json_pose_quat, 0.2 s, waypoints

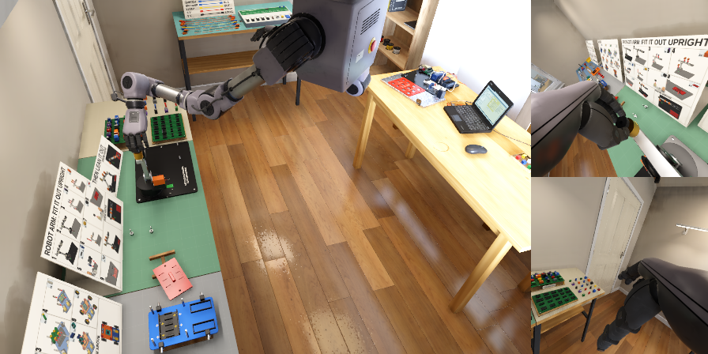R 473 -277 1247, 43 27 -86, 90 -22 38, 96, tips 15 -12 123, 26 105 124, 5 106 125, -16 106 122, -40 102 103. L 550 422 1113, 1 0 -100, 57 -82 0, 17, tips 16 -33 123, 22 -66 126, 5 -64 125, -12 -59 121, -31 -60 109. Base. Camera -427 1020 1947, 41 -60 -69, -83 -56 0
{"right": {"position": [0.473, -0.277, 1.247], "rotation": [0.038, 0.737, 0.622, 0.261], "gripper": 0.096, "thumb": [0.015, -0.012, 0.123], "index": [0.026, 0.105, 0.124], "middle": [0.005, 0.106, 0.125], "ring": [-0.016, 0.106, 0.122], "little": [-0.040, 0.102, 0.103]}, "left": {"position": [0.550, 0.422, 1.113], "rotation": [0.000, 0.954, 0.298, 0.003], "gripper": 0.017, "thumb": [0.016, -0.033, 0.123], "index": [0.022, -0.066, 0.126], "middle": [0.005, -0.064, 0.125], "ring": [-0.012, -0.059, 0.121], "little": [-0.031, -0.060, 0.109]}, "base": [0.000, 0.000, 0.000]}

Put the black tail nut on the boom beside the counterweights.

{"right": {"position": [0.473, -0.277, 1.246], "rotation": [0.041, 0.737, 0.623, 0.259]}, "left": {"position": [0.550, 0.422, 1.110], "rotation": [-0.004, 0.954, 0.299, 0.001], "gripper": 0.001, "thumb": [0.017, -0.046, 0.119], "index": [0.021, -0.055, 0.123], "middle": [0.005, -0.060, 0.123], "ring": [-0.012, -0.060, 0.121], "little": [-0.031, -0.061, 0.109]}}
